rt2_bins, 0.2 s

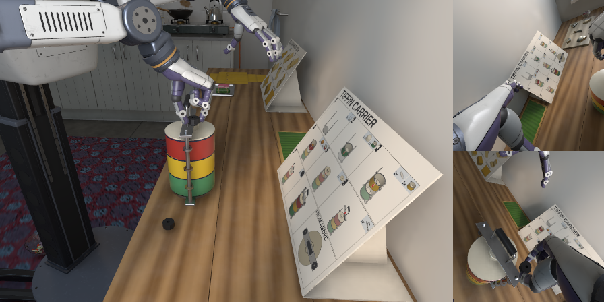R 555 -54 231, 0 0 -100, 65 76 0, 12, tips 16 27 124, 15 64 125, 6 45 62, -10 43 56, -22 41 51. L 578 221 312, 0 0 -100, -96 30 0, 96, tips 15 35 108, 21 -128 108, 4 -128 109, -12 -129 106, -31 -124 85. Base. Camera 867 -586 473, -35 81 -47, 91 41 1

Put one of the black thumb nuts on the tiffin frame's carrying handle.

0 123 122 128 128 128 128 255 128 128 128 128 128 128 128 128 128 128 128 128 128 128 128 128 128 128 128 128 128 0 128 128 128 128 128 128 128 128 128 128 128 128 128 128 128 128 128 128
